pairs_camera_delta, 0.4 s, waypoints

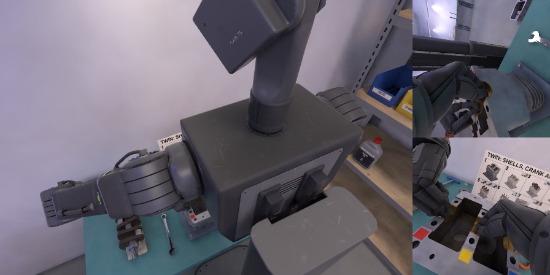R -2 241 897, -35 77 54, -40 -64 65, 0, tips 12 34 105, 14 42 105, 5 37 55, -8 35 49, -18 34 45. L -72 270 874, 56 38 74, -43 -63 65, 0, tips 12 -33 105, 14 -41 105, 5 -37 54, -8 -35 48, -18 -34 44. Base. Camera 976, -4 -70 -72

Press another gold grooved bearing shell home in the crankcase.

R: position x=-1 y=-8 z=-9 rotation rx=+0.0 ry=-0.3 rz=-0.4 thumb thumb_x=+1 thumb_y=+8 thumb_z=-3 index index_x=+2 index_y=-8 index_z=-2 middle middle_x=+0 middle_y=+0 middle_z=-1 ring ring_x=+0 ring_y=+0 ring_z=+0 little little_x=+0 little_y=+0 little_z=-1 | L: position x=+0 y=-4 z=-4 rotation rx=+0.0 ry=+0.0 rz=+0.2 grip=+1 thumb thumb_x=+2 thumb_y=-8 thumb_z=-3 index index_x=+1 index_y=+6 index_z=-2 middle middle_x=+0 middle_y=+1 middle_z=+0 ring ring_x=+0 ring_y=+0 ring_z=+0 little little_x=+0 little_y=+0 little_z=+0 | base forward=+0 left=+1 turn_left=+0.0
